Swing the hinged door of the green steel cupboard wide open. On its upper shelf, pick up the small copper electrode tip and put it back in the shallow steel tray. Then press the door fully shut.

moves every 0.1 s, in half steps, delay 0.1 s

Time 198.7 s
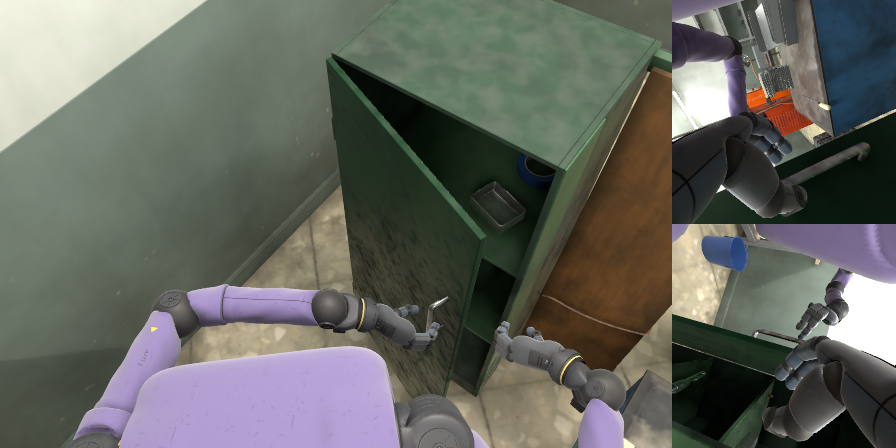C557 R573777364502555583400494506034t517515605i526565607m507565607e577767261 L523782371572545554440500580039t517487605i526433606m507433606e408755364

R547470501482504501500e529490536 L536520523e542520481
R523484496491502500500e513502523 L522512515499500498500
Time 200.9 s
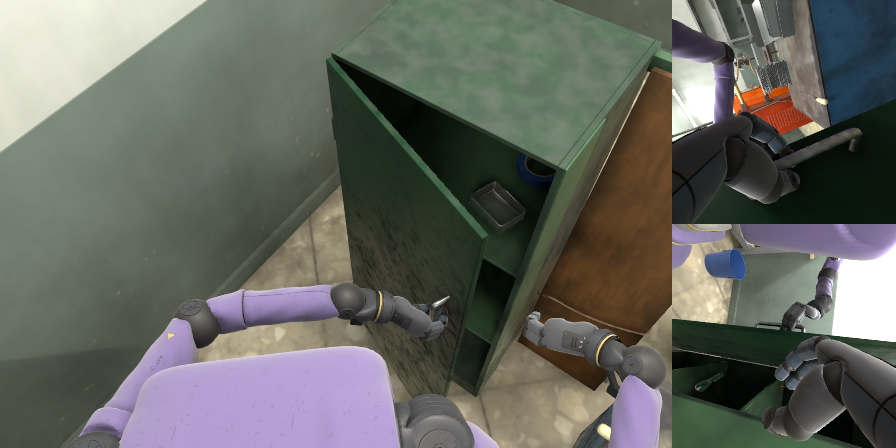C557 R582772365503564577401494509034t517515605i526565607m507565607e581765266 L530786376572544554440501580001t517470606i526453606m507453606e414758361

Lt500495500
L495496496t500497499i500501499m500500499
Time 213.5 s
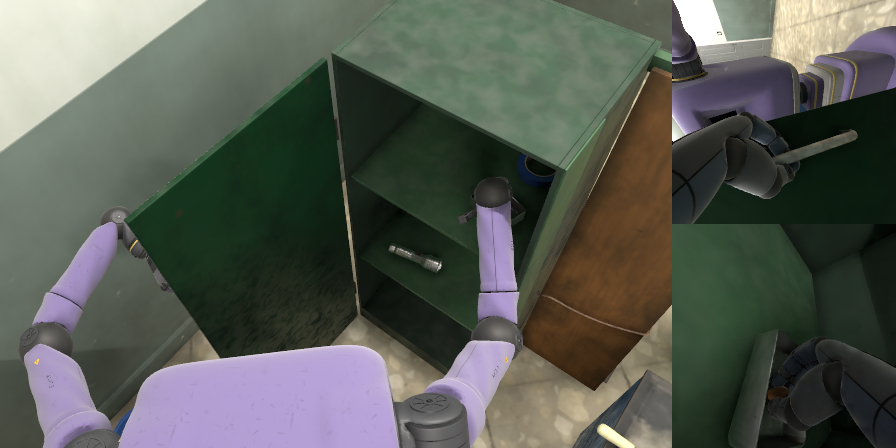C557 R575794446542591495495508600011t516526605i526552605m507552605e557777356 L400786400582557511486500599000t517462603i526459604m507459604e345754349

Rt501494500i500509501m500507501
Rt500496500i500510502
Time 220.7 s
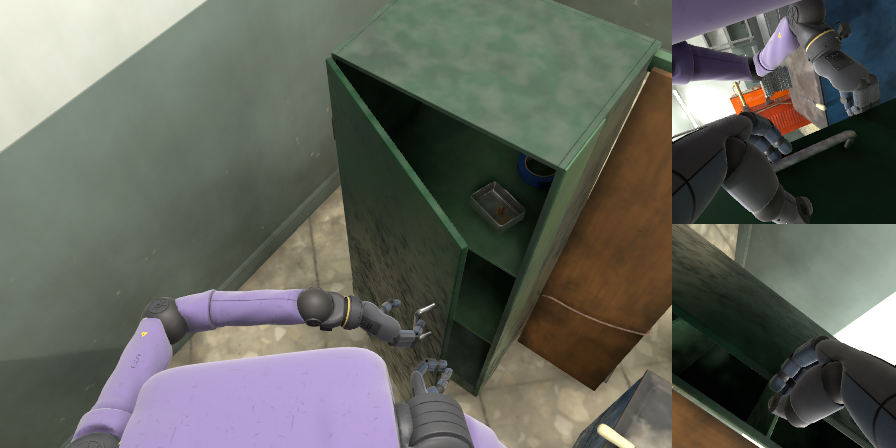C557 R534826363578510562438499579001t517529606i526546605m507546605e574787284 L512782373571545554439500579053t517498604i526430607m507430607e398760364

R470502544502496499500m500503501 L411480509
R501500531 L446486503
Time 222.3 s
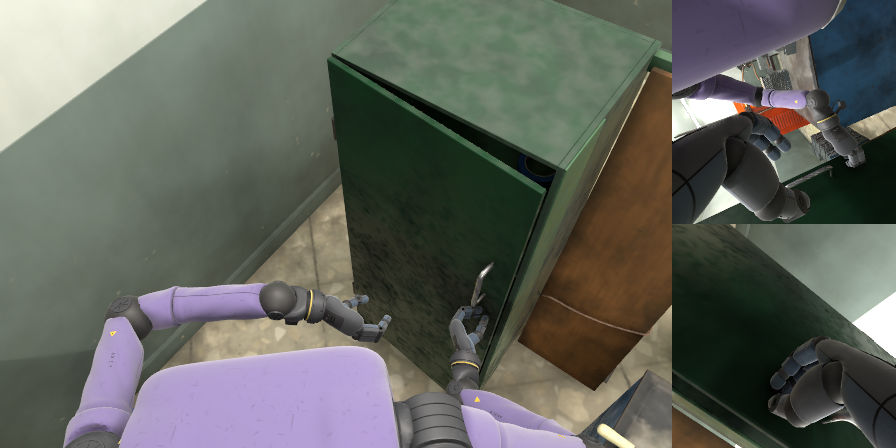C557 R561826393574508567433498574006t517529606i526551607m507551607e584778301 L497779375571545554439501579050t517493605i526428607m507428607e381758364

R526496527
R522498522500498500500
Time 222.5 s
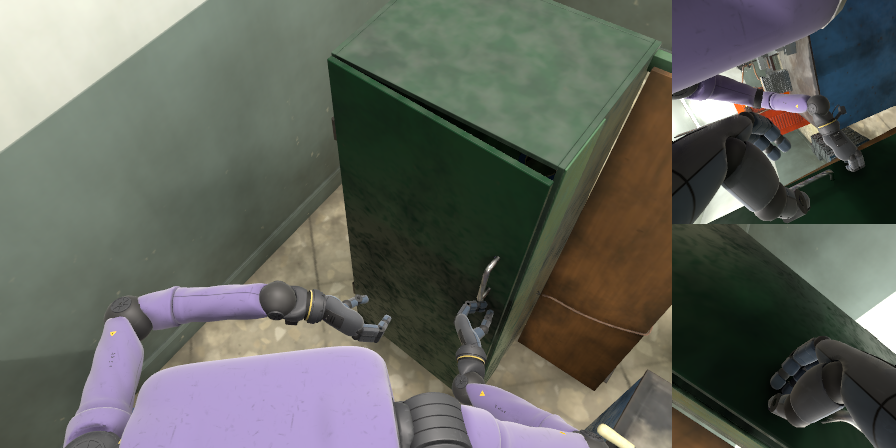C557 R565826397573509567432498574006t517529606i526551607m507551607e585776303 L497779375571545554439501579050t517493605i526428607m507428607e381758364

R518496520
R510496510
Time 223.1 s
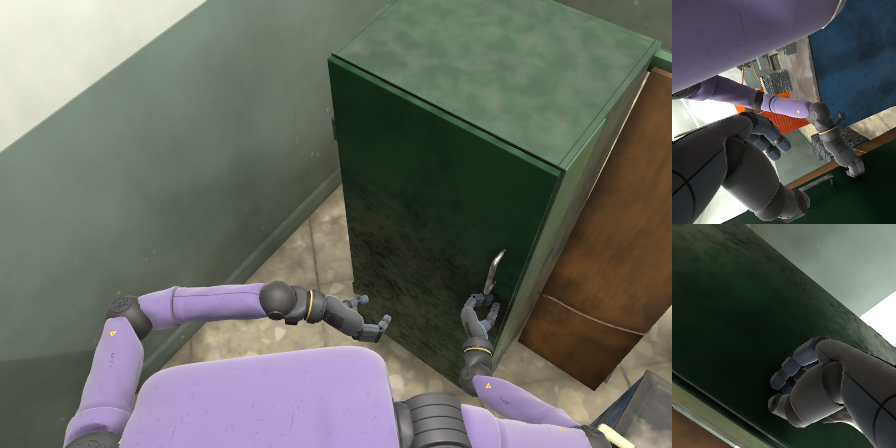C557 R565826398573509568432498573008t517528606i526552607m507552607e586776303 L497779375571545554439501579051t517493605i526426607m507426607e381758364

R434494423500498500500t500471500i500528500m500528500e495504475 Lt500518499i500482500m500482500
R440494430t500468499i500534500m500530501
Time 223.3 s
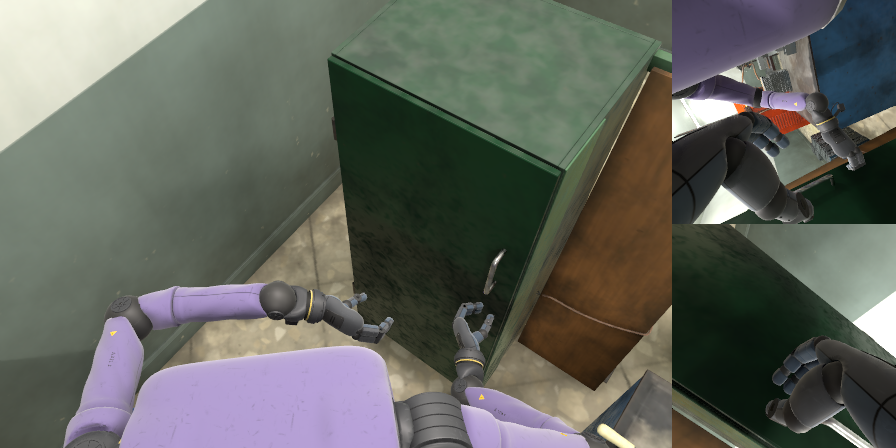C557 R558826390572509569431498573037t517514606i526567607m507567607e585776300 L497779375571545554439501579078t517506605i526413607m507413607e381758364

R463496454501498502500t500476498i500525499m500525499
Rt500485498
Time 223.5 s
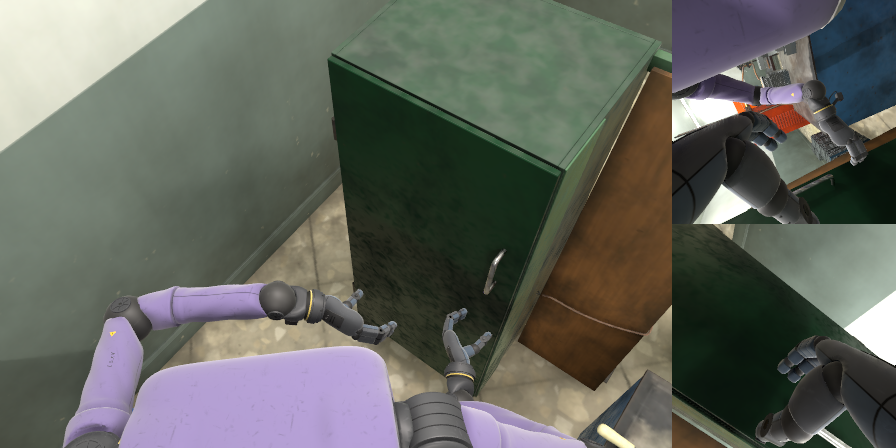C557 R554826384572509569431498572075t517496606i526586608m507586608e585777298 L497779375571545554439501579083t517510604i526409607m507409607e381757364

hold
hold
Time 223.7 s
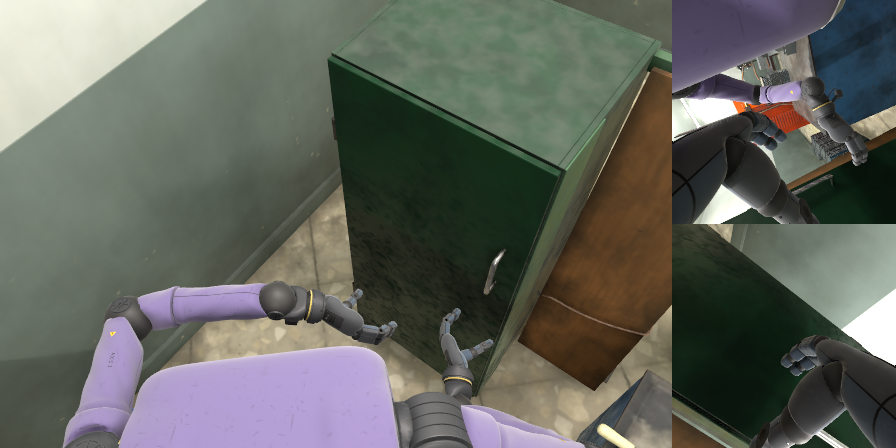C557 R554826384572509569431497572083t517489604i526591606m507591606e585776298 L497779375571545554439501579083t517511604i526409607m507409607e381758364

hold
hold
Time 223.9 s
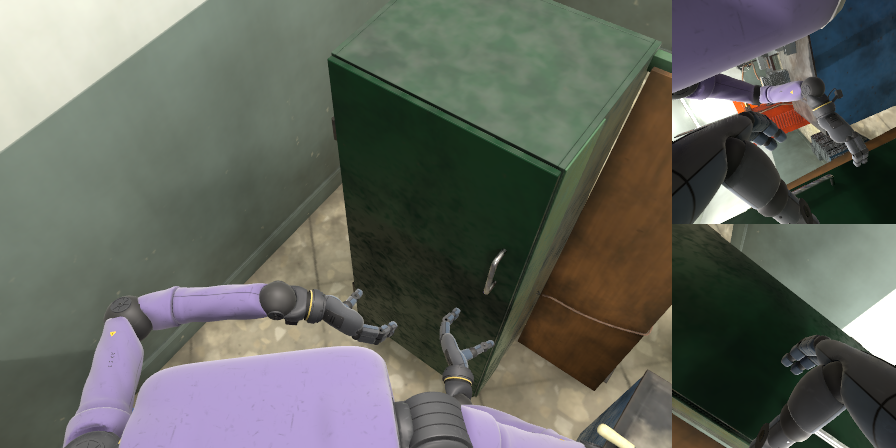C557 R554826384572509569431497572083t517489604i526592606m507592606e585776298 L497779375571545554439501579083t517511604i526409607m507409607e381758364

hold
hold
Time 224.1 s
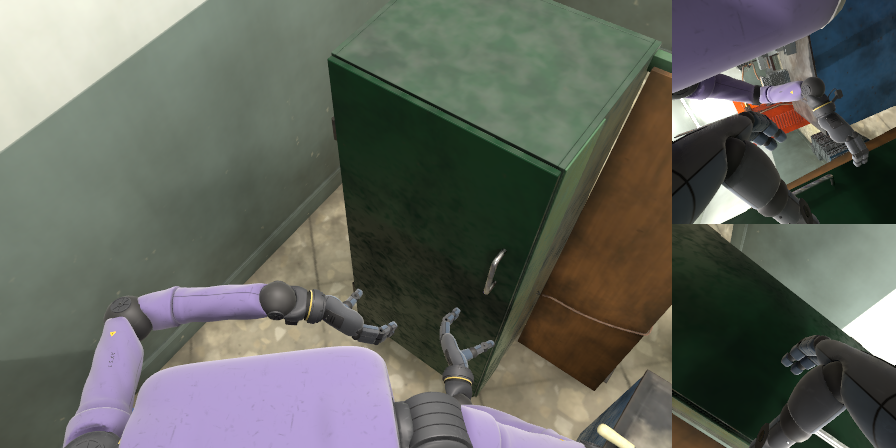C557 R554826384572509569431497572083t517489604i526592606m507592606e585776298 L497779375571545554439501579083t517511604i526409607m507409607e381758364

hold
hold
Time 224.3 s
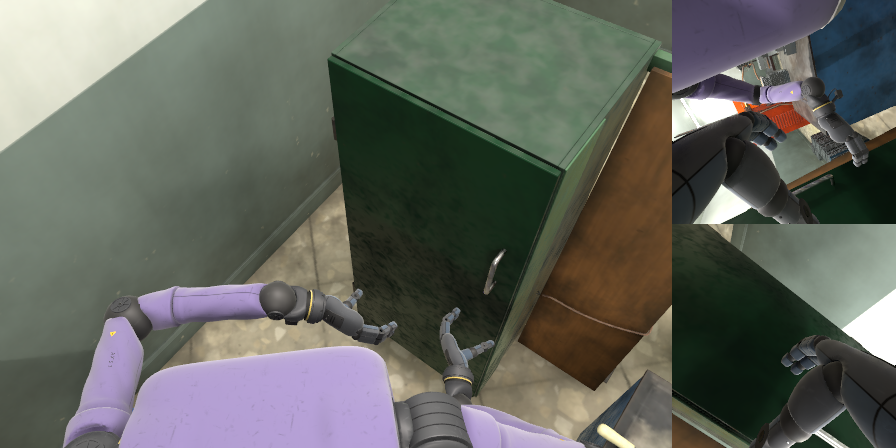C557 R554826384572509569431497572083t517489604i526592606m507592606e585776298 L497779375571545554439501579083t517511604i526409607m507409607e381758364

hold
hold
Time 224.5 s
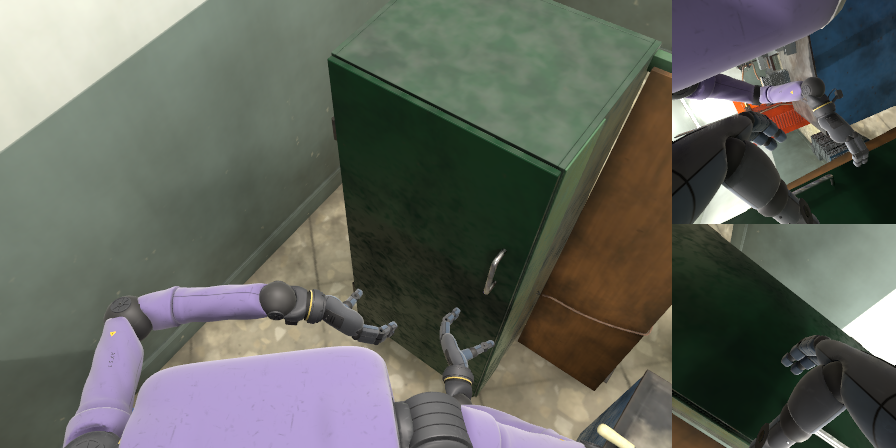C557 R554826384572509569431497572083t517489604i526592606m507592606e585776298 L497779375571545554439501579083t517511604i526409607m507409607e381757364

done
